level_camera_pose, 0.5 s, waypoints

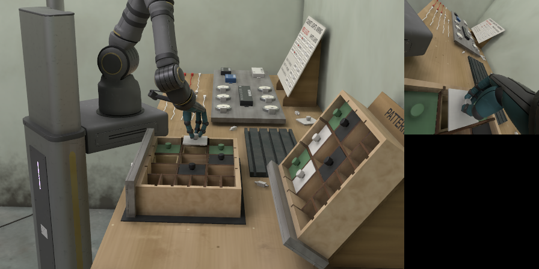R -14 489 1458, 2 100 6, 68 -6 74, 9, tips 12 27 104, 17 48 106, 3 48 105. Base. Camera 593, 0 32 95, 100 -1 0
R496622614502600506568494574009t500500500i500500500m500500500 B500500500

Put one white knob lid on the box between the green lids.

R496625614502600505568495574000t502520492i499486494m501494497
